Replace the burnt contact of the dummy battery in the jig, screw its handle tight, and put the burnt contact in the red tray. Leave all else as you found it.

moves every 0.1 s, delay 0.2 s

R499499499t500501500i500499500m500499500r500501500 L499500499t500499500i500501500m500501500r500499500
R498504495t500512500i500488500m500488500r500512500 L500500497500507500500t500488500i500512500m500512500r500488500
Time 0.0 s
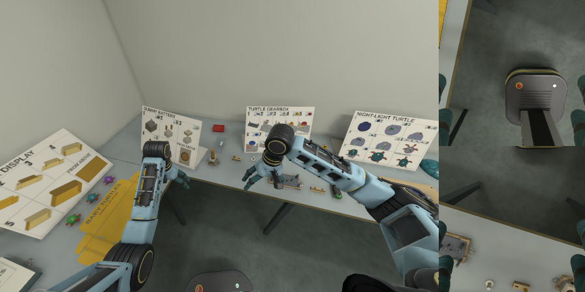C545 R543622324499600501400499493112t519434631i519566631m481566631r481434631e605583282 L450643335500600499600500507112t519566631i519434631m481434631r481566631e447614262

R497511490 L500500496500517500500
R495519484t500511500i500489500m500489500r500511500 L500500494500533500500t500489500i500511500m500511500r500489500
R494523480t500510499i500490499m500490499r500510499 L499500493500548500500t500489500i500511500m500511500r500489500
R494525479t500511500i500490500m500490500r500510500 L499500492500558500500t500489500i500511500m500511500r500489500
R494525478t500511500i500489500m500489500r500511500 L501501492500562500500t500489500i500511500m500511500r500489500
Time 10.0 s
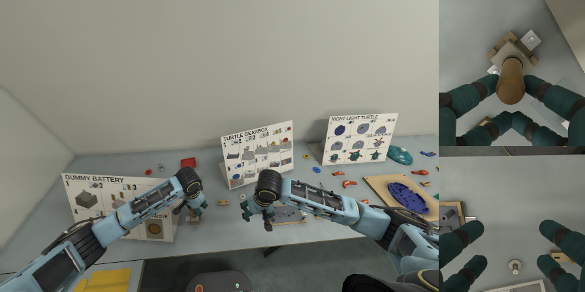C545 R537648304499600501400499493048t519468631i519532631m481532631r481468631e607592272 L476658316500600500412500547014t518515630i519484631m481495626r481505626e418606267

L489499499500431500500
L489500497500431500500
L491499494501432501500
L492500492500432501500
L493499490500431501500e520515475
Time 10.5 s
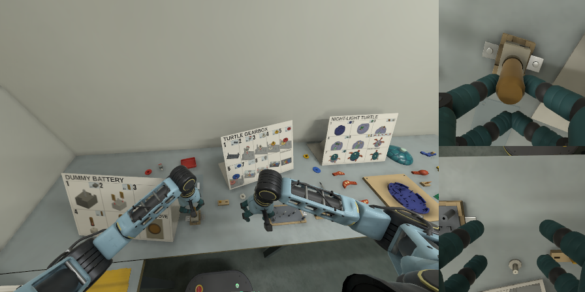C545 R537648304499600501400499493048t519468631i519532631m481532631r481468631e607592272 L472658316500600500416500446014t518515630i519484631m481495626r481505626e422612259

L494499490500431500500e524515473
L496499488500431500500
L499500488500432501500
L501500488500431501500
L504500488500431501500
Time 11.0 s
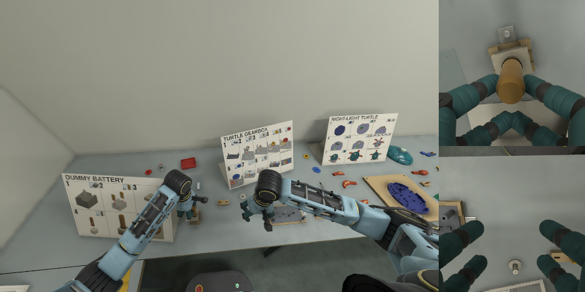C545 R537648304499600501400499493048t519468631i519532631m481532631r481468631e607592272 L469658313500600500505500400014t518515630i519484631m481495626r481505626e432618247

L506499489500431500500t500472484i500543467
L508499491500432500500
L509499493500432500500
L509499495500439501500e538497487
L508499496500452501500e522498494
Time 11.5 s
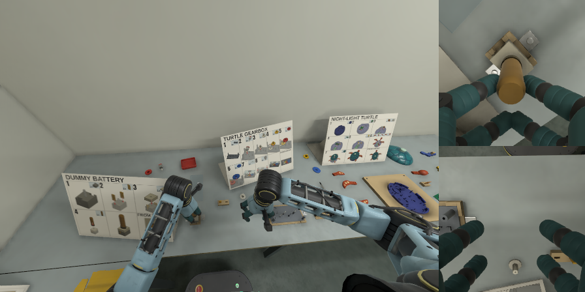C545 R537648304499600501400499493048t519468631i519532631m481532631r481468631e607592272 L471659309501600500589499455014t518515630i519484631m481495626r481505626e449620237

L506500498500469501500e507499499
L503500499500485500500
hold
hold
L500499499
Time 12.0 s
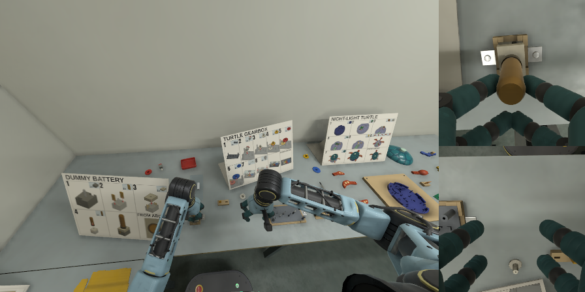C545 R537648304499600501400499493048t519468631i519532631m481532631r481468631e607592272 L473659308500600499600500500014t518515630i519484631m481495626r481505626e455620235

hold
Lt500485494i500525487m500516490r500484490
L499500499500502500500t500501500i500501500m500499500r500499500
L498500499500508500500t500502500i500498500m500498500r500502500
L497500499500517500500t500504500i500496500m500496500r500504500
L495499501500532500500t500507500i500493500m500490502r500511502
L492499502500549500500t500508501i500493500m500488503r500513503
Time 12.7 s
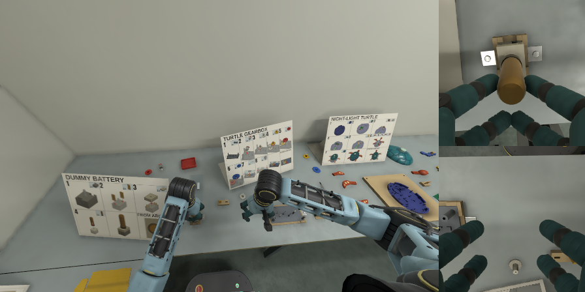C545 R537648304499600501400499493048t519468631i519532631m481532631r481468631e606592273 L473659308500600499600500491020t518518630i519481631m481492627r481507627e453620236

L491499504500561500500t500505501i500495500m500487504r500513504
L491500505500567499500i500499500r500509503e457498520
L492500507500568499500m500494502r500506502e457495523
L493499509500569499500m500496501
L496499509500569500500
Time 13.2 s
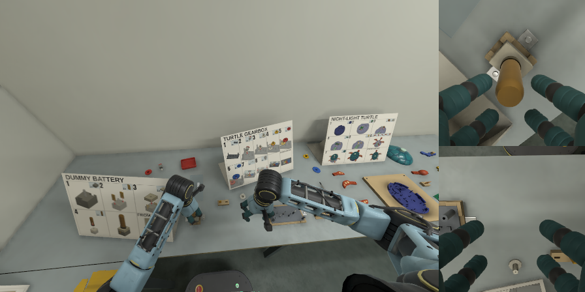C545 R537648304499600501400499493048t519468631i519532631m481532631r481468631e607592272 L470658310499600500557501418033t518524631i519475631m481478631r481522631e437620243

L498499510500569500500r500502500
L500499510499568500500
L502499510499568499500
L505499508499568499500
L506499507500569499500
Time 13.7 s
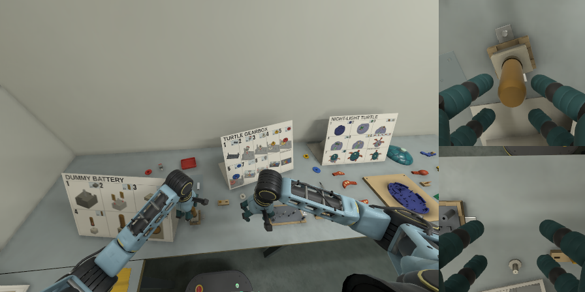C545 R537648304499600501400499493048t519468631i519532631m481532631r481468631e607592272 L470658315499600501457500410032t518524631i519476631m481476631r481524631e424615254

L508499505500569499500
L509499503500569499500
L510499501500568500500
L509500500500568500500
L510500497500568500500
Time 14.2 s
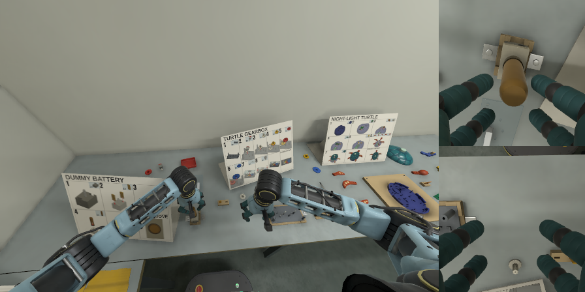C545 R537648304499600501400499493048t519468631i519532631m481532631r481468631e607592272 L474658317500600501400500493032t518524631i519476631m481476631r481525631e418608264

L509499495500569500500
L508499493500569500500
L507499492500569500500
L504499491499561500500
L503499492499548500500
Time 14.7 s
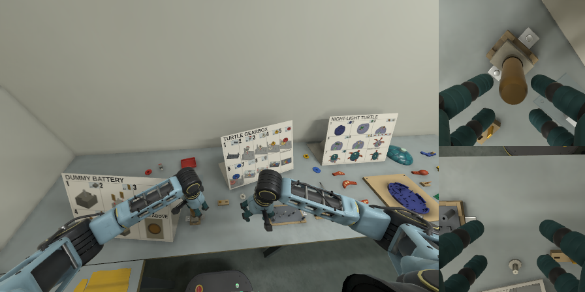C545 R537648304499600501400499493048t519468631i519532631m481532631r481468631e607592272 L478658315500600501444499583032t518524631i519476631m481476631r481525631e415601271

L501499494499531500500
L501500497500516499500
L500500498
hold
hold
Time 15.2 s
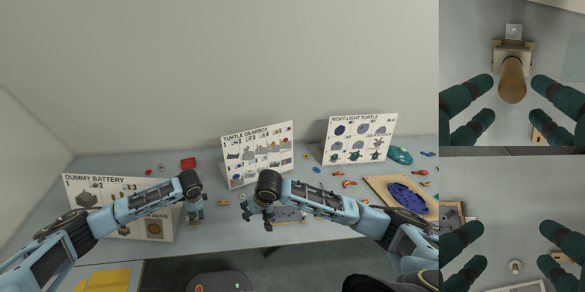C545 R537648304499600501400499493048t519468631i519532631m481532631r481468631e607592272 L479658313501600500488500599032t518524631i519476631m481476631r481525631e413598273

hold
Lt500489500i500511500m500510500r500489500
Lt500492498i500512497m500512497r500488497
Lt500496500i500504500m500504500r500496500
Lm500505500r500495500
Lt500487496i500518493m500516494r500484494
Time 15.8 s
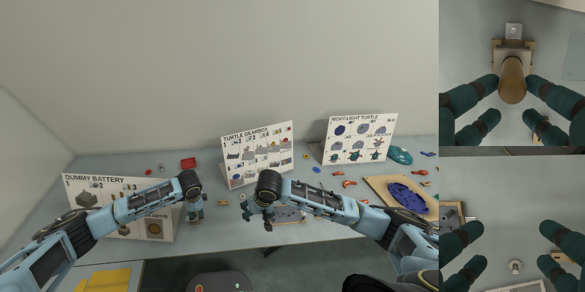C545 R537648304499600501400499493048t519468631i519532631m481532631r481468631e607592272 L479658313501600500488500599019t518518631i519483631m481485630r481516630e413598273

Lt500475488i500535480m500533481r500467481
Lt500468482i500544469m500539470r500461470
Lt501473485i500540473m500528479r500472479
L500499500500494500500t501474487i500539475m500526482r500474482
L500499502500484500500t501475488i500537477m500524484r500476484
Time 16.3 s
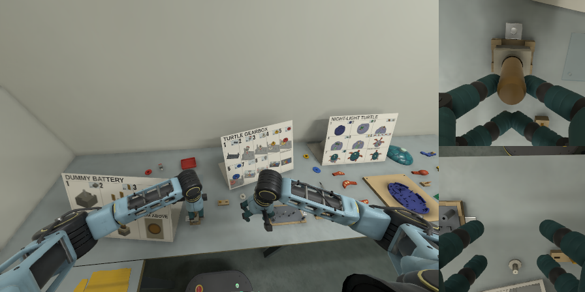C545 R537648304499600501400499493048t519468631i519532631m481532631r481468631e607592272 L479658313501600500488500599015t518515630i519484630m481495626r481505626e413598273

L499500505500468500500t500476488i500536478m500523484r500477485
L497500507501451500500t500477489i500535479m500522485r500478486
L494500508501438500500i500535480m500522486
L492500507500432500500t500478489i500534480m500521486r500479486
L490500505500430500500t500478490i500534481m500521487r500479487
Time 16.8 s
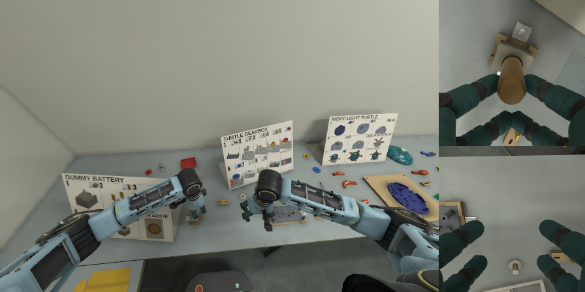C545 R537648304499600501400499493048t519468631i519532631m481532631r481468631e607592272 L478658315501600501439500580015t519515630i519484630m481495627r481505627e415601271

L490500503500430500500e510516483
L489500501500430501500i500533481r500480487
L489500499500430501500t500479490m500520487
L489500496501430501500
L490500494501430500500
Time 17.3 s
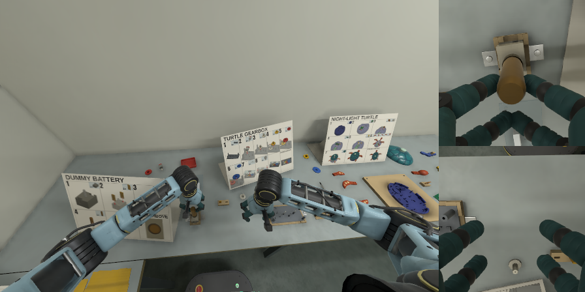C545 R537648304499600501400499493048t519468631i519532631m481532631r481468631e607592272 L474659317500600501401500485015t519515630i519484630m481495627r481505627e419608264

L490500492501430500500
L492500490500430500500
L494500489500430500500
L497500488500430500500
L500500488500430501500
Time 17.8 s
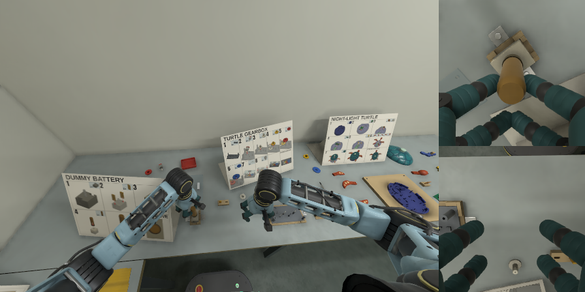C545 R537648304499600501400499493048t519468631i519532631m481532631r481468631e607592272 L470659315500600500466500406015t519515630i519484630m481495627r481505627e424615253

L503500488500430501500
L505500489500430501500
L507500490500430501500
L508500491500430500500
L510500493500430500500
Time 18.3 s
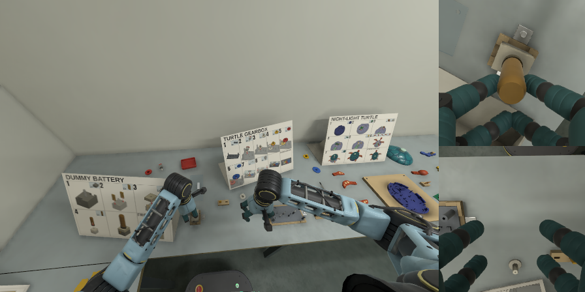C545 R537648304499600501400499493048t519468631i519532631m481532631r481468631e607592273 L470659310499600499566500425015t519515630i519484630m481495627r481505627e438620242

L510500495500438501500
L509500497500452501500
L506500498500469501500
L503500499501484500500
hold
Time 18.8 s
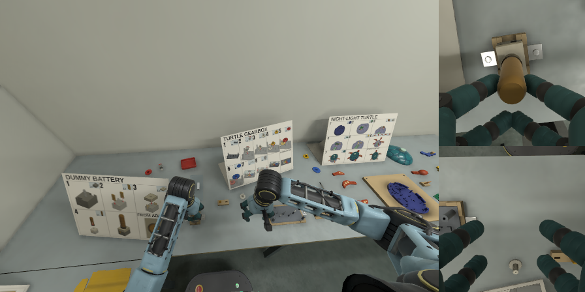C545 R537648304499600501400499493048t519468631i519532631m481532631r481468631e606592273 L473659308500600498600500500015t519515630i519484630m481495627r481505627e454620236

hold
Lt500479491i501533481m500520488r500480488
Li501533481
L500500499500501500500t500489496i501518492m500511494r500490494
L499500499500502500500t500500499i500501500m500500499r500500499
L498500499500508500500t500502500i500498500m500498500r500502500
L497499500500517500500t500504500i500496500m500496500r500504500
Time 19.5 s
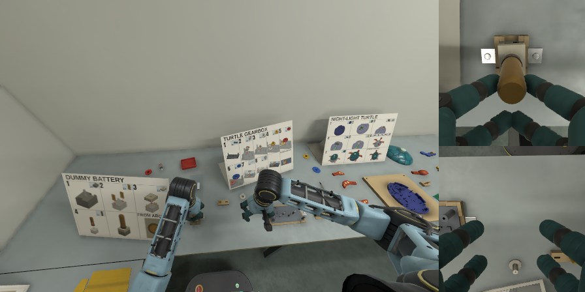C545 R537648304499600501400499493048t519468631i519532631m481532631r481468631e606592273 L474659308500600499600500505016t519516630i519483631m481495627r481506627e455620235

L495499501500532500500t500507501i500493500m500489502r500510502
L492499502500549500500t500508501i500492500m500487503r500513503e466503512
L490499503500562500500t500504500i500495500m500487503r500513503e457501517
L489499505500568499500t500501500i500499500m500491502
L491499507500569499500m500494501r500506501
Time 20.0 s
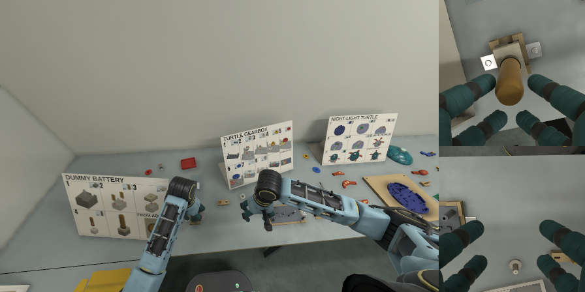C545 R537648304499600501400499493048t519468631i519532631m481532631r481468631e606592272 L472658309499600499593501462032t519524631i519476631m481484629r481516629e445621239

L493499509499569499500r500503501
L496499510499570500500m500498501r500502501
L498499510499570500500
L500499510500570499500
L502499510500569499500
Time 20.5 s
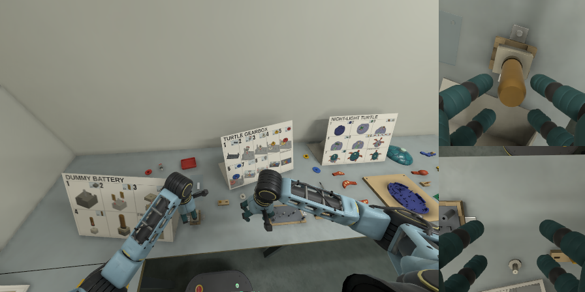C545 R537648304499600501400499493048t519468631i519532631m481532631r481468631e607592272 L470658313498600500513500401032t519524631i519476631m481476631r481524631e429617249

L504499509499569499500
L506499507499569499500
L508499506499569499500
L509499504500569499500
L510499502500570500500
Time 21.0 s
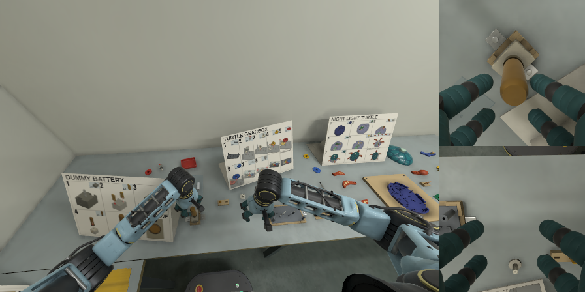C545 R537648304499600501400499493048t519468631i519532631m481532631r481468631e607592272 L472658316499600501419500441032t519524631i519476631m481476631r481524631e420610260

L510499499500570500500
L510499497500569500500
L509499495499569499500
L508499493499569499500
L507499491500569500500
